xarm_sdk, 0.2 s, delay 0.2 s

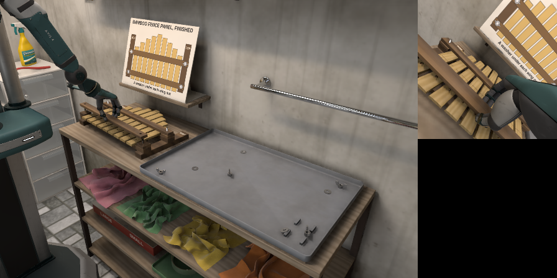R 86 458 100, 3 1 -100, 4 100 1, 24, tips 15 26 124, 21 66 125, 5 66 125. Base. Camera 1225 -245 650, -57 68 -46, 76 65 0
arm.set_servo_cartesian([86.4, 457.9, 99.7, 179.5, 1.8, 177.4])
arm.set_gripper_position(217)
arm.move_thumb(15.3, 26.3, 124.4)
arm.move_index(21.2, 65.8, 124.7)
arm.move_middle(4.7, 65.8, 125.4)
base.move(0.0, 0.0, 0.0)

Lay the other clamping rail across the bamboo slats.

arm.set_servo_cartesian([91.0, 458.1, 99.4, 179.1, 2.3, 177.3])
arm.set_gripper_position(87)
arm.move_thumb(17.2, 47.4, 118.3)
arm.move_index(20.4, 52.1, 120.0)
arm.move_middle(4.9, 58.3, 121.9)
